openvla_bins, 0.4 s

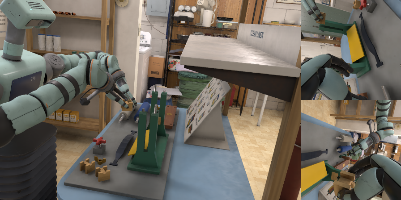R -89 13 909, 66 65 37, -20 -32 93, 28, tips 12 18 104, 18 58 105, 4 59 105. L -87 11 1172, 44 80 40, -34 -27 90, 55, tips 13 -6 104, 17 -73 105, 3 -73 105. Base. Camera 504, 8 -95 -30

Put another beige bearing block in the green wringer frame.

171 111 76 123 170 143 41 128 128 128 128 128 128 128 128 128 122 124 160 111 72 131 183 128 129 128 128 127 128 128 127 128 128 128 128
